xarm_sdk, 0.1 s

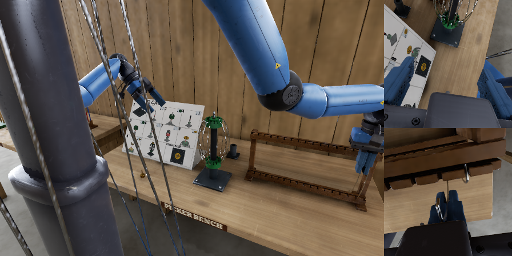R 367 -630 928, 0 0 -100, -6 -100 0, 6. L 354 83 1056, 6 -67 -74, -100 -9 0, 94. Base. Camera -331 -381 1309, 84 38 -40, 40 -92 -3
right.set_servo_cartesian([366.6, -630.3, 927.6, -180.0, -0.1, -3.3])
right.set_gripper_position(50)
left.set_servo_cartesian([353.8, 82.7, 1056.4, 179.9, -42.1, -84.8])
left.set_gripper_position(850)
base.move(0.0, 0.0, 0.0)

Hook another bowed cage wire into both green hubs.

right.set_servo_cartesian([349.2, -609.2, 932.2, -180.0, -0.1, -1.0])
right.set_gripper_position(2)
left.set_servo_cartesian([353.4, 83.0, 1056.6, 180.0, -42.1, -84.8])
